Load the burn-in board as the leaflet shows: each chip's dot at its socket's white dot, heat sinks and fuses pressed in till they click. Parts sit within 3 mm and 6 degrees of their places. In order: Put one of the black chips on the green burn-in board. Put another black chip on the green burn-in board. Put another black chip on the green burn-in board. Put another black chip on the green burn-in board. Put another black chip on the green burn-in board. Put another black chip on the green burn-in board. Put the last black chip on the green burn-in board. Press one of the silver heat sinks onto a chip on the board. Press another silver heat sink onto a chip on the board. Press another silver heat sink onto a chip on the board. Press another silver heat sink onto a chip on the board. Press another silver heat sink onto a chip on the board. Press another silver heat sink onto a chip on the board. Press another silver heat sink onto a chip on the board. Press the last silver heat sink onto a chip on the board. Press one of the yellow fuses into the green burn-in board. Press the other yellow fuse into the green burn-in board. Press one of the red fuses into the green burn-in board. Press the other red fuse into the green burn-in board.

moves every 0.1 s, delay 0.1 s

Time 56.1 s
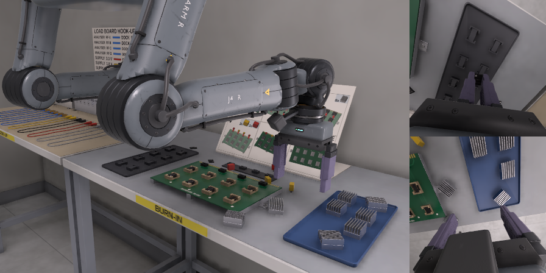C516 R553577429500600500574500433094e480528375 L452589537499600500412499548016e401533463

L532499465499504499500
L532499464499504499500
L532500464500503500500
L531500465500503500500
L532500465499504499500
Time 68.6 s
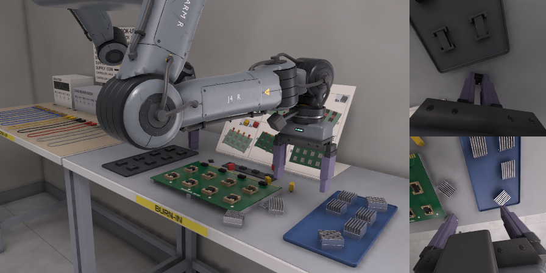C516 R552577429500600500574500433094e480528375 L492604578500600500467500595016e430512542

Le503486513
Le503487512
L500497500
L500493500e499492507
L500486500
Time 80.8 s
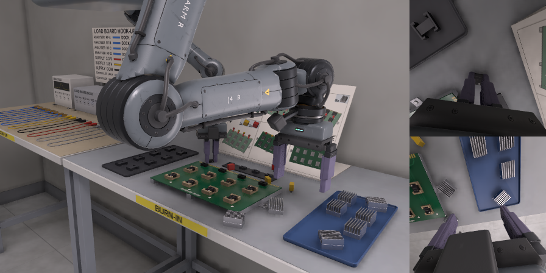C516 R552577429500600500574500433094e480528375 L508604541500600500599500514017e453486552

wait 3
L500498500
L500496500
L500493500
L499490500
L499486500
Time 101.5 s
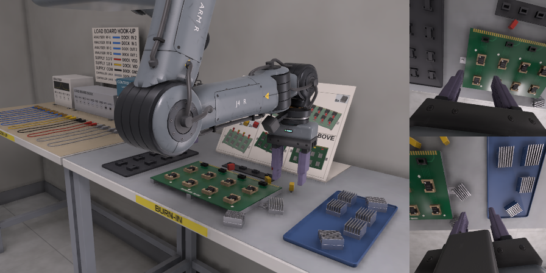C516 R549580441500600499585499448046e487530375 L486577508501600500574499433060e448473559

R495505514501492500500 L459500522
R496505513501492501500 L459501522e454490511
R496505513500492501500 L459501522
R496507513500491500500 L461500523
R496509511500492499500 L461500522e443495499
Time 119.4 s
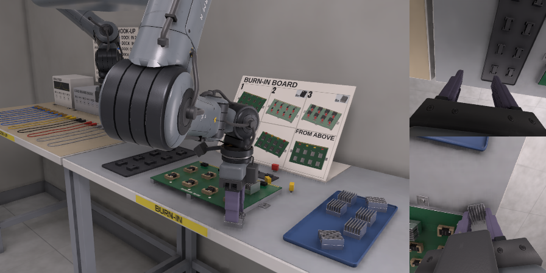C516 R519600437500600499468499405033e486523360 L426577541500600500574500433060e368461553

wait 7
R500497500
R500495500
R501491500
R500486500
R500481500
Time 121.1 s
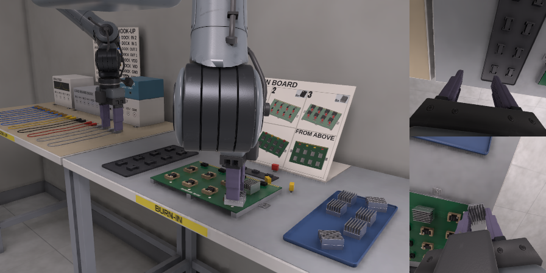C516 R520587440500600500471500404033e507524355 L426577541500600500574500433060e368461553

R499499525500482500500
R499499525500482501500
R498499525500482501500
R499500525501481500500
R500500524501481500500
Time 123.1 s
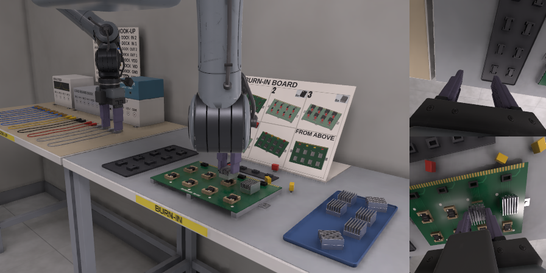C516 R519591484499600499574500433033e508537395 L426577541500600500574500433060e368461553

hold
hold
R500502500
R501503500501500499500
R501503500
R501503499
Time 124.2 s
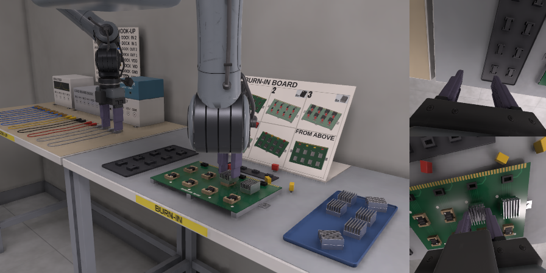C516 R519594484500600500574500432033e508537395 L426577541500600500574500433060e368461553

R501504501
R501505501
R501507501
R501508501
R501507500
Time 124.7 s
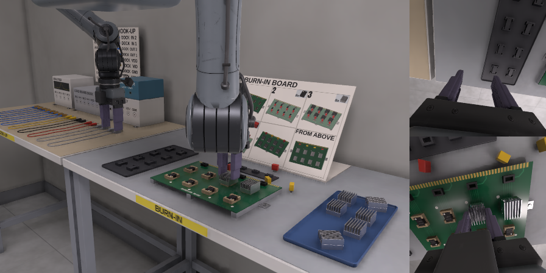C516 R519596484500600500574500433033e508537395 L426577541500600500574500433060e368461553

R502506500
R502507501
hold
hold
R502507500
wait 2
R502505500
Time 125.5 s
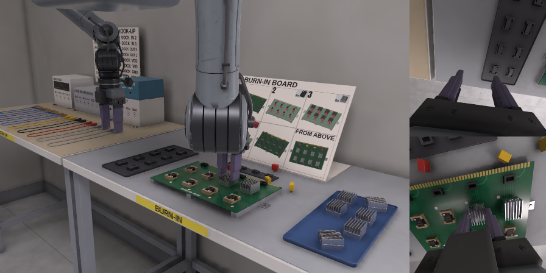C516 R519596484500600500574500433033e507537395 L426577541500600500574500433060e368461553

R502504500
R501502500
R501501500
R501500500
hold
hold
hold
hold
hold
hold
R501499500
hold
R501498500
hold
hold
hold
hold
R501500500
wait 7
R500500500500500500514
R500500500500500500513
hold
hold
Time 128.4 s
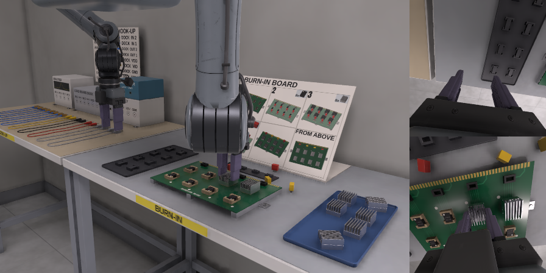C516 R519596484500600500574500433033e507537395 L426577541500600500574500433060e368461553

hold
R500500500
hold
hold
R500496500
R501490500
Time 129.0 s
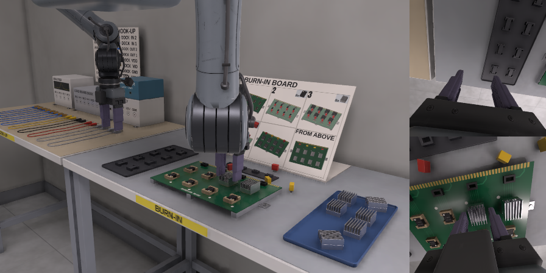C516 R519596484500600500574500433046e507537395 L426577541500600500574500433060e368461553

R504484498
R509480495
R520483489
R531490484500499500500
R536496481
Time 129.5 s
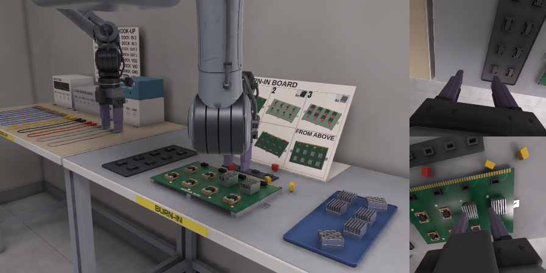C516 R525587481500600500574500433046e509536392 L426577541500600500574500433060e368461553

R538499480
R538499481500499500500
R538499481
R539500480499499499500
R539500479
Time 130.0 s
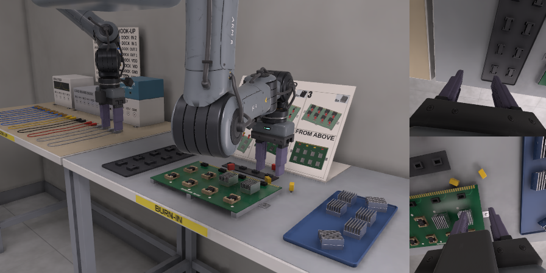C516 R546587470500600501575501434046e504536390 L426577541500600500574500433060e368461553

R539500479
R539500480500499500500
R539500480
R539500480500499499500
R538502479
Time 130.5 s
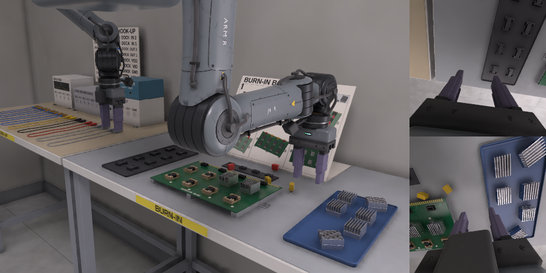C516 R567587458500600500576501435046e502537394 L426577541500600500574500433060e368461553

R535505481
R525512486
R514517492
R505516496
R502511499500499500500
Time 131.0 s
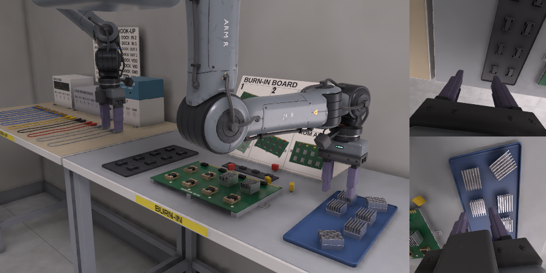C516 R581592450500600500577500436046e506537399 L426577541500600500574500433060e368461553

hold
R500501501
hold
hold
R500502500
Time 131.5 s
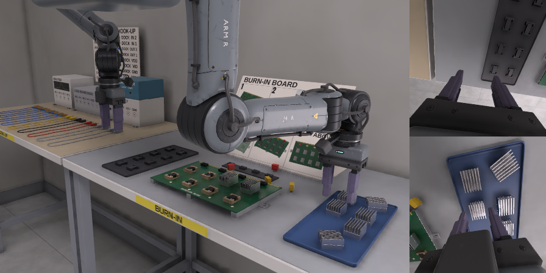C516 R581594450500600500577500436046e506537400 L426577541500600500574500433060e368461553

R500505500
R499507500499500500500
R499507500
R500507500
R500507500
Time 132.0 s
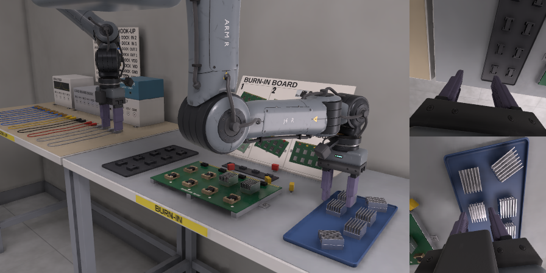C516 R581597450500600499577500436046e506537399 L426577541500600500574500433060e368461553

R500506500
R500505500
R500504500
hold
hold
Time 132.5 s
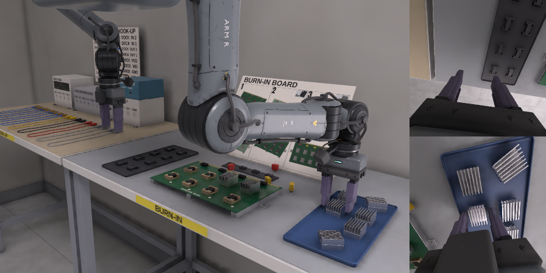C516 R581600450500600499577500436046e506537400 L426577541500600500574500433060e368461553

R500500500
hold
hold
R500500500500500500460
R500500500500500500460
R500500500500500500460
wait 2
R500500500500500500467
hold
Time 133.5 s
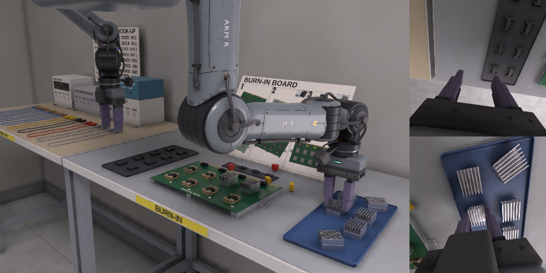C516 R581600450500600499577500436033e506537400 L426577541500600500574500433060e368461553

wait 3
R500496500
R500491500
R500483500
R498476501
R490473506
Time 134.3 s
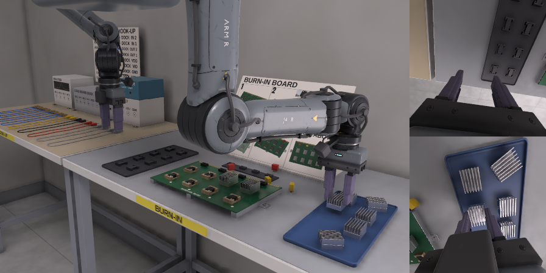C516 R581595450500600500577500436033e506537399 L426577541500600500574500433060e368461553

R479474512
R470484517500501500500
R464495521
R462500522
R462500523
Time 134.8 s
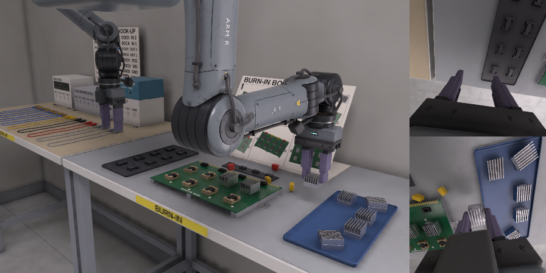C516 R566586459501600499576499436033e504537394 L426577541500600500574500433060e368461553

R462501523500501501500
R462501523
R463501524501501500500
R463500524
R462500523500501501500
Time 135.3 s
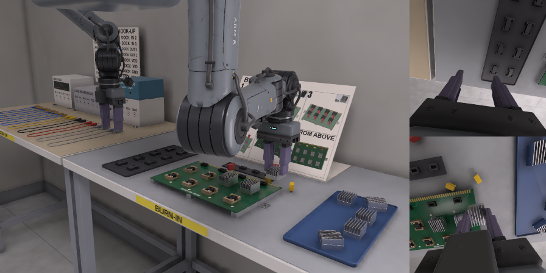C516 R546587472501600500575499434033e505536391 L426577541500600500574500433060e368461553

R462500523500501501500
R463500523
R462500523500501500500
R462500523
R462500523
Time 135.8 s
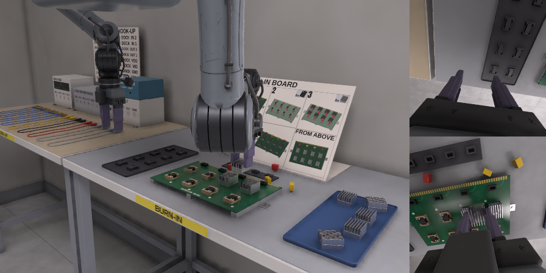C516 R525587485501600499574499433033e510537395 L426577541500600500574500433060e368461553

R461500523
R463502522500501501500
R471507517
R481512511501500500500
R491512504
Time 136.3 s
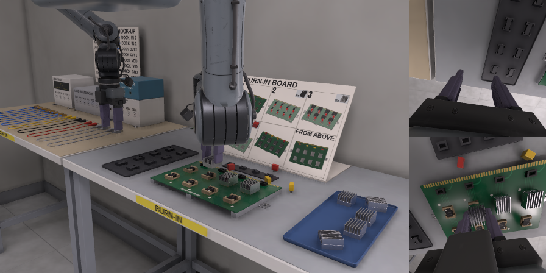C516 R507589496500600499574499432033e510537406 L426577542500600500574500433060e368461553

R498509501
R500505500
R500502500
hold
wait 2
R501502500
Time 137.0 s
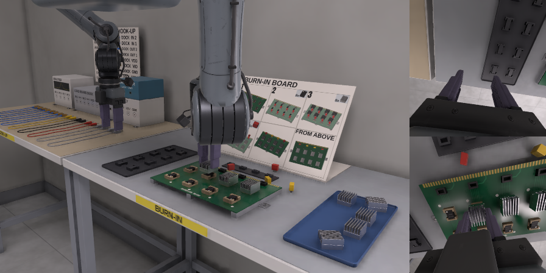C516 R505592497500600500574500433033e509537407 L426577541500600500574500433060e368461553

R501503499500500501500
R500504499
R499504500
R500503501
R501503501
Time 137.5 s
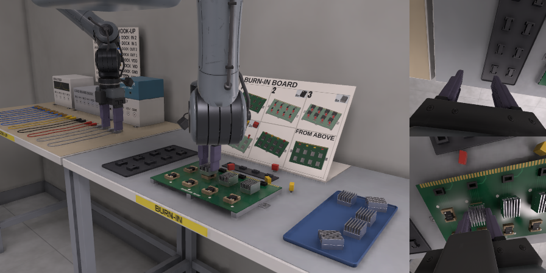C516 R506594496500600500574500433033e508537406 L426577541500600500574500433060e368461553

R501503500
R500503500
R499503500
R500504500
R500504500
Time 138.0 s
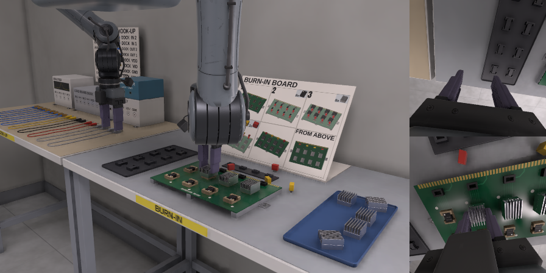C516 R505596496500600500574500433033e507537407 L426577541500600500574500433060e368461553

R500503500
R500503500
R500504501
R500506501
hold
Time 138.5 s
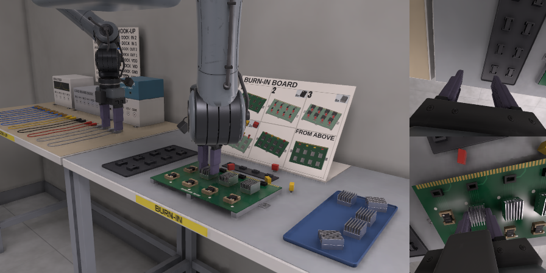C516 R505597496500600499574500433033e507537407 L426577541500600500574500433060e368461553

hold
hold
hold
R500505501
R500504501
R500502501
R500501501
R500500501
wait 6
R500499501
R500498501
hold
hold
hold
hold
hold
R500500500
hold
hold
hold
R500500500500500500514
R500500500500500500513
hold
hold
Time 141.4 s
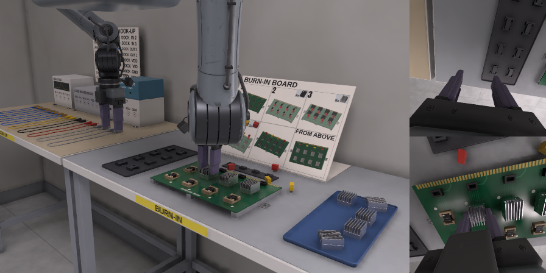C516 R505597496500600500574500432033e507537407 L426577541500600500574500433060e368461553

hold
R500500500
hold
hold
R500496500
R501490500
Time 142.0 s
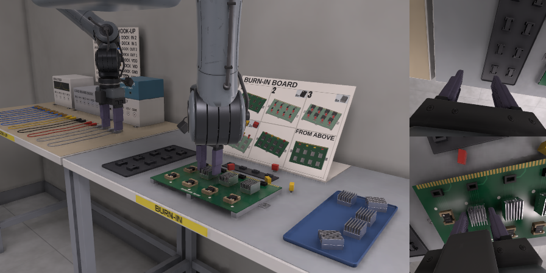C516 R505596496500600500574500433046e507537407 L426577541500600500574500433060e368461553

R504483499
R508479497
R521482492
R534489487
R540495484
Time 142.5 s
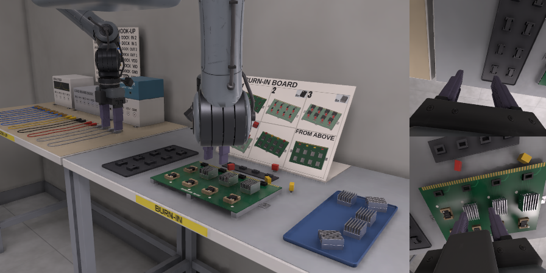C516 R512588494500600500574500433046e509537405 L426577542500600500574500433060e368461553

R541498484500499500500
R542500485
R542500486
R542500486500499499500
R541501485
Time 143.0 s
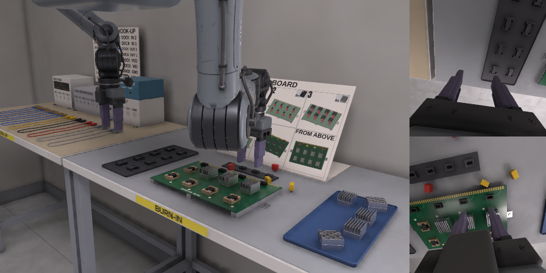C516 R535587485499600500574501433046e509537399 L426577541500600500574500433060e368461553

R542501485499499500500
R542500485
R542499485
R542499484
R542499485500499499500
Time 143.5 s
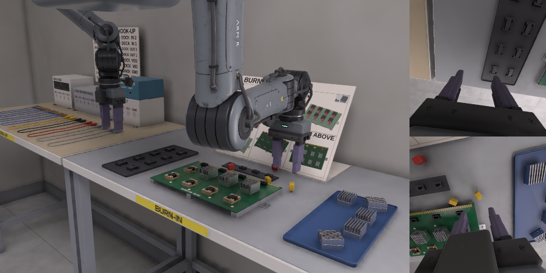C516 R558587476499600499575500434046e509537401 L426577541500600500574500433060e368461553

R542500485
R542500484500499500500
R542500485
R541501486
R539504486
